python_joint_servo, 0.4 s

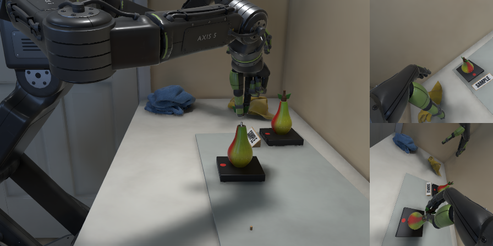R joints 67 53 -67 95 99 -65 -38, 488 -189 161, 0 0 -100, 28 96 0, 6, tips 15 36 124, 24 57 125, 6 56 125, -10 42 56, -22 42 51. L joints 65 33 -48 104 42 -98 48, 548 155 250, 0 0 -100, -100 0 0, 96, tips 15 12 123, 21 -106 124, 4 -106 125, -13 -107 122, -28 -104 102. Torso joints 388. Base. Camera 391 -930 382, -4 95 -32, 100 4 -1
right.servo_j([1.177, 0.929, -1.177, 1.667, 1.734, -1.134, -0.670])
right.gripper.move(0.006)
right.move_thumb(0.015, 0.036, 0.124)
right.move_index(0.024, 0.057, 0.125)
right.move_middle(0.006, 0.056, 0.125)
right.move_ring(-0.010, 0.042, 0.056)
right.move_little(-0.022, 0.042, 0.051)
left.servo_j([1.130, 0.576, -0.834, 1.821, 0.742, -1.714, 0.839])
left.gripper.move(0.096)
left.move_thumb(0.015, 0.012, 0.123)
left.move_index(0.021, -0.106, 0.124)
left.move_middle(0.004, -0.106, 0.125)
left.move_ring(-0.013, -0.107, 0.122)
left.move_little(-0.028, -0.104, 0.102)
torso.move(0.388)
base.move(0.000, 0.000, 0.000)

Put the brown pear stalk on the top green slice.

right.servo_j([1.173, 0.958, -1.172, 1.666, 1.738, -1.135, -0.677])
right.gripper.move(0.000)
right.move_thumb(0.016, 0.048, 0.120)
right.move_index(0.022, 0.049, 0.123)
right.move_middle(0.006, 0.051, 0.123)
right.move_ring(-0.011, 0.044, 0.055)
right.move_little(-0.022, 0.042, 0.050)
left.servo_j([1.133, 0.575, -0.833, 1.821, 0.742, -1.715, 0.839])
